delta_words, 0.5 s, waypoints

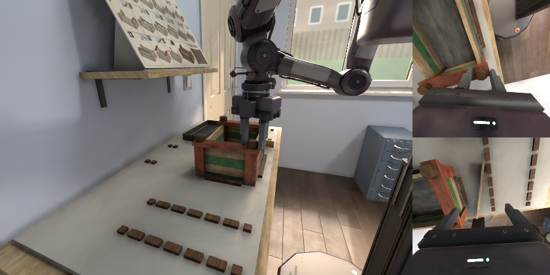R 186 170 781, 0 100 0, 45 0 89, 110. L 118 188 467, 0 100 0, 72 0 -70, 40. Camera 323, -1 34 94, 100 3 0

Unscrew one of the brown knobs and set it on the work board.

R right 0 tipaway 0 L right 2 up 1 close 40
